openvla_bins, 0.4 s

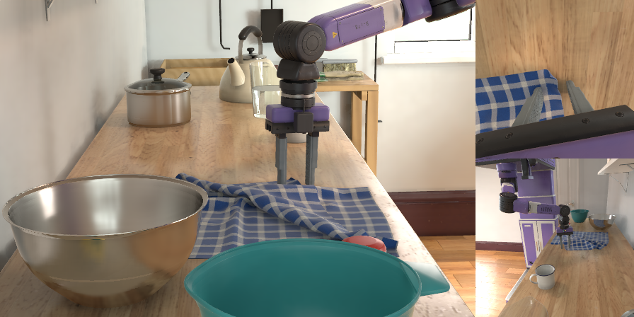R 110 41 1504, -1 97 24, 97 -5 24, 44. Camera 424, -2 -97 -25

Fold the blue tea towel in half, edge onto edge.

124 128 127 127 128 129 77
